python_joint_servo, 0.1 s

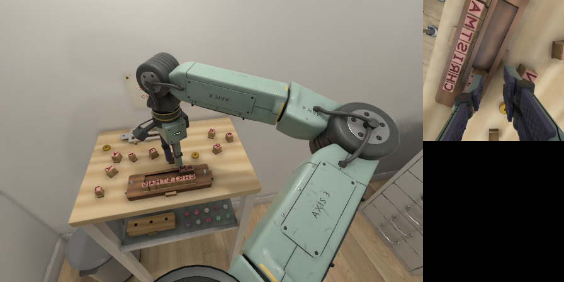R joints 61 105 -73 120 -69 96 -52, 617 16 69, 0 0 -100, 91 41 0, 26. Torso joints 581. Base. Camera 237 -16 476, 72 -14 -68, -19 -98 0
arm.servo_j([1.063, 1.831, -1.280, 2.095, -1.198, 1.680, -0.902])
arm.gripper.move(0.026)
torso.move(0.581)
base.move(0.000, 0.000, 0.000)

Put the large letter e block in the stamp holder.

arm.servo_j([1.028, 1.815, -1.280, 2.069, -1.214, 1.698, -1.041])
